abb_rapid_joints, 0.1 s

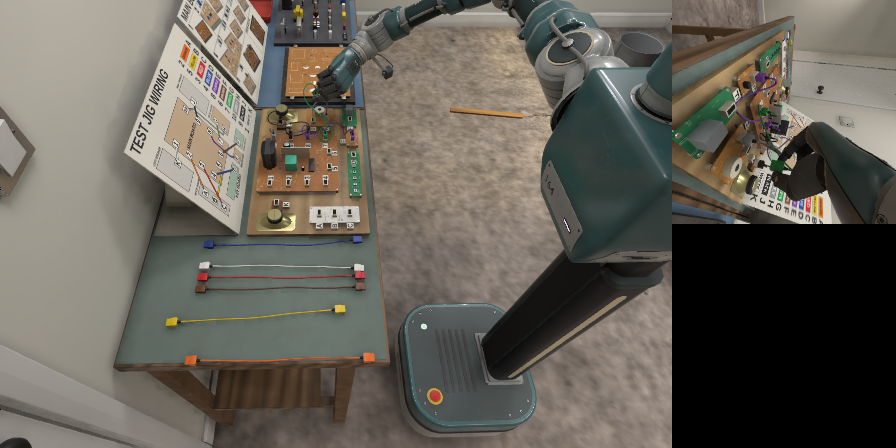R joints 52 92 -89 77 8 51 -2, 474 -512 877, 83 -3 -56, 8 99 7, 4, tips 16 33 124, 17 58 125, 7 45 63, -10 43 56, -22 42 51. Torso joints 679. Base. Camera 455 369 1550, -3 -57 -82, -100 3 1
MoveAbsJ [52.2,91.9,-88.7,76.8,7.5,50.7,-1.6], vmax, fine, tool0;
g_MoveTo 3.7;
Set_thumb [16.2,32.9,123.9];
Set_index [17.0,58.3,124.8];
Set_middle [6.5,44.7,63.1];
Set_ring [-9.8,42.9,55.7];
Set_little [-21.8,41.8,51.0];
Set_torso [678.7];
Set_base [0.0,0.0,0.0];

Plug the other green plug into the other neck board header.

MoveAbsJ [51.6,90.5,-89.0,75.9,8.5,50.1,-2.8], vmax, fine, tool0;
g_MoveTo 0.0;
Set_thumb [17.3,48.8,118.9];
Set_index [18.8,43.6,118.8];
Set_middle [6.5,44.8,63.0];
Set_ring [-9.9,43.1,55.3];
Set_little [-21.2,41.4,51.3];
Set_base [0.0,0.1,0.0];
